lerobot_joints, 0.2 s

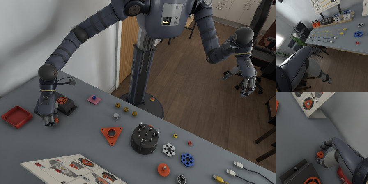R joints -25 52 33 78 63 -48 -12, 365 -683 21, 0 0 -100, 93 -36 1, 22, tips 15 28 124, 23 66 125, 7 64 125, -10 43 56, -22 42 51. L joints 43 8 -24 107 10 -108 27, 579 116 241, 0 0 -100, -100 0 0, 96, tips 15 12 123, 21 -106 124, 4 -106 125, -13 -107 122, -28 -104 102. Torso joints 788. Base. Camera 875 -556 675, -62 35 -70, 38 92 13
{"right_j1.pos": -24.6, "right_j2.pos": 51.6, "right_j3.pos": 33.0, "right_j4.pos": 77.6, "right_j5.pos": 63.1, "right_j6.pos": -48.4, "right_j7.pos": -12.3, "right_grip.pos": 23, "right_thumb_x.pos": 15.2, "right_thumb_y.pos": 27.9, "right_thumb_z.pos": 124.3, "right_index_x.pos": 23.2, "right_index_y.pos": 66.0, "right_index_z.pos": 125.3, "right_middle_x.pos": 6.6, "right_middle_y.pos": 64.2, "right_middle_z.pos": 125.0, "right_ring_x.pos": -9.8, "right_ring_y.pos": 43.0, "right_ring_z.pos": 56.0, "right_little_x.pos": -21.7, "right_little_y.pos": 41.9, "right_little_z.pos": 50.9, "left_j1.pos": 43.0, "left_j2.pos": 8.2, "left_j3.pos": -24.2, "left_j4.pos": 106.5, "left_j5.pos": 10.5, "left_j6.pos": -108.4, "left_j7.pos": 26.9, "left_grip.pos": 100, "left_thumb_x.pos": 15.0, "left_thumb_y.pos": 12.0, "left_thumb_z.pos": 123.1, "left_index_x.pos": 21.1, "left_index_y.pos": -105.7, "left_index_z.pos": 124.2, "left_middle_x.pos": 4.0, "left_middle_y.pos": -106.2, "left_middle_z.pos": 125.3, "left_ring_x.pos": -12.6, "left_ring_y.pos": -106.9, "left_ring_z.pos": 121.5, "left_little_x.pos": -28.2, "left_little_y.pos": -104.4, "left_little_z.pos": 102.2, "t1.pos": 787.7, "forward.pos": 0.0, "left.pos": 0.0, "turn_left.pos": 0.0}

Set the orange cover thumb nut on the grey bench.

{"right_j1.pos": -25.9, "right_j2.pos": 52.2, "right_j3.pos": 34.8, "right_j4.pos": 79.4, "right_j5.pos": 63.1, "right_j6.pos": -49.9, "right_j7.pos": -11.1, "right_grip.pos": 30, "right_thumb_x.pos": 15.2, "right_thumb_y.pos": 24.6, "right_thumb_z.pos": 124.3, "right_index_x.pos": 23.4, "right_index_y.pos": 69.2, "right_index_z.pos": 125.3, "right_middle_x.pos": 6.6, "right_middle_y.pos": 67.3, "right_middle_z.pos": 125.2, "right_ring_x.pos": -9.9, "right_ring_y.pos": 43.1, "right_ring_z.pos": 55.7, "right_little_x.pos": -21.3, "right_little_y.pos": 41.6, "right_little_z.pos": 51.2, "left_j1.pos": 43.0, "left_j2.pos": 8.3, "left_j3.pos": -24.2, "left_j4.pos": 106.6, "left_j5.pos": 10.5, "left_j6.pos": -108.5, "left_j7.pos": 26.9, "left_grip.pos": 100, "left_thumb_x.pos": 15.0, "left_thumb_y.pos": 12.0, "left_thumb_z.pos": 123.1, "left_index_x.pos": 21.1, "left_index_y.pos": -105.7, "left_index_z.pos": 124.2, "left_middle_x.pos": 4.0, "left_middle_y.pos": -106.2, "left_middle_z.pos": 125.3, "left_ring_x.pos": -12.6, "left_ring_y.pos": -106.9, "left_ring_z.pos": 121.5, "left_little_x.pos": -28.2, "left_little_y.pos": -104.4, "left_little_z.pos": 102.2, "t1.pos": 787.8, "forward.pos": 0.0, "left.pos": 0.0, "turn_left.pos": 0.0}
